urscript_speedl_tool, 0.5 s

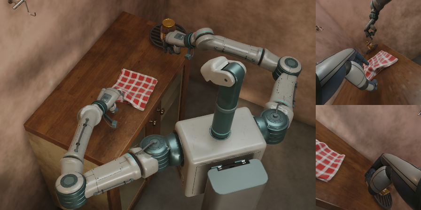R 56 1348 1341, -29 94 18, -79 -34 50, 0, tips 22 45 80, 18 50 119, 6 37 88, -8 32 78, -20 32 71. L -137 1407 1111, 22 87 45, -37 50 -78, 30, tips 15 -13 122, 15 -81 123, 6 -36 87, -9 -31 78, -19 -32 71. Camera 2358, 1 79 61, 100 -1 0

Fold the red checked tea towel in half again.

speedl(in_tool([0.000, 0.000, 0.000, 0.00, 0.00, 0.00]), a=5) # right
rq_move(255) # right
set_thumb([0.000, 0.000, 0.000]) # right
set_index([0.000, 0.000, 0.000]) # right
set_middle([0.000, 0.000, 0.000]) # right
set_ring([0.000, 0.000, 0.000]) # right
set_little([0.000, 0.000, 0.000]) # right
speedl(in_tool([0.004, -0.025, 0.044, 0.00, 0.00, 0.00]), a=5) # left
rq_move(194) # left
set_thumb([0.000, -0.007, -0.001]) # left
set_index([-0.001, 0.004, -0.001]) # left
set_middle([0.000, 0.000, 0.000]) # left
set_ring([0.000, 0.000, 0.000]) # left
set_little([0.000, 0.000, 0.000]) # left
